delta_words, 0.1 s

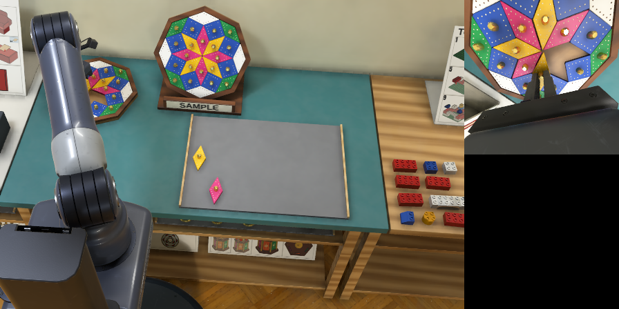R -428 1252 1208, 0 100 -1, 89 0 -46, 11. Base. Camera 1296, 3 79 61, 100 -4 0

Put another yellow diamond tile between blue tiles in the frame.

R left 2 down 6 tipaway 0 close 11 B500500500
